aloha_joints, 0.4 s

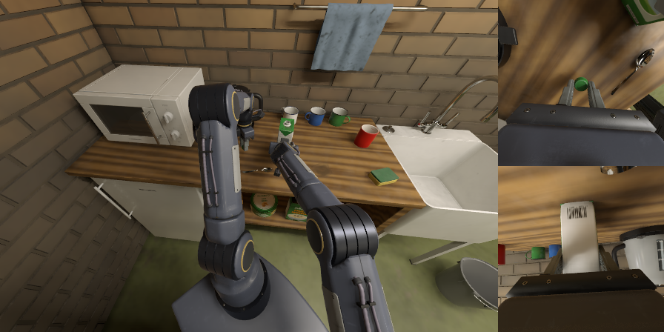R joints -62 81 -8 45 -48 24 56, 512 434 87, 65 53 -55, -63 78 0, 60. L joints 32 24 -14 78 -10 66 127, 389 564 66, -1 0 -100, -21 -98 0, 26. Torso joints 505. Camera 22 66 617, 42 52 -75, 78 -62 0
[0.552, 0.416, -0.248, 1.357, -0.176, 1.145, 2.219, 0.24, -1.079, 1.410, -0.148, 0.779, -0.846, 0.419, 0.977, 0.55, 0.505]

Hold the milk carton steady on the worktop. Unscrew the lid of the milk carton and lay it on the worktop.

[0.573, 0.480, -0.257, 1.417, -0.161, 1.014, 2.214, 0.00, -1.082, 1.410, -0.157, 0.784, -0.849, 0.412, 0.989, 0.48, 0.505]
